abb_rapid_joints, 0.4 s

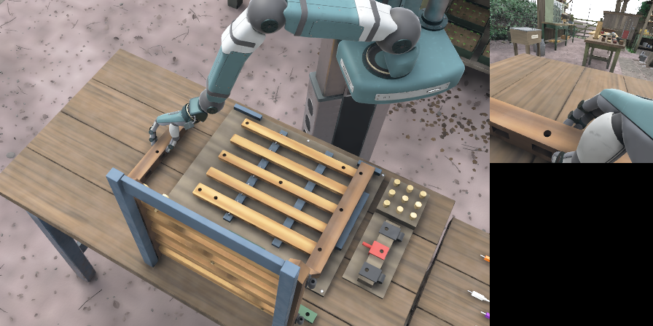R joints 98 70 91 -29 47, 4 -648 32, 39 -38 -84, -69 -72 0, 33, tips 15 24 124, 24 73 125, 6 73 125. Torso joints 797. Base. Camera 953 -572 1397, -52 10 -85, 20 98 0
MoveAbsJ [98.0,70.0,90.9,-28.9,47.2], vmax, fine, tool0;
g_MoveTo 33.5;
Set_thumb [15.1,24.2,123.7];
Set_index [23.8,72.5,125.0];
Set_middle [6.4,72.9,124.5];
Set_torso [796.6];
Set_base [0.0,0.0,0.0];

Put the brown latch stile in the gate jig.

MoveAbsJ [98.1,67.9,92.5,-28.5,47.1], vmax, fine, tool0;
g_MoveTo 18.5;
Set_thumb [21.1,69.2,101.7];
Set_index [20.8,45.5,116.0];
Set_middle [5.4,47.9,114.6];
Set_base [0.2,0.0,0.0];
